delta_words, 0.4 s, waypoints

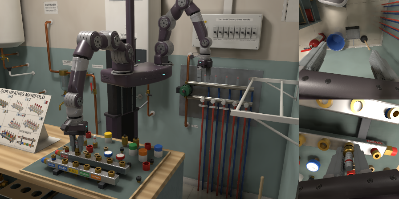R -319 552 1121, 0 100 0, -100 0 7, 23. L 340 351 1691, 0 100 0, 65 0 76, 94. Base. Camera 1505, 0 28 96, 100 0 0

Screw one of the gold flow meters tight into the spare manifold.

R left 1 tipaway 0 open 12 L right 0 B500500500
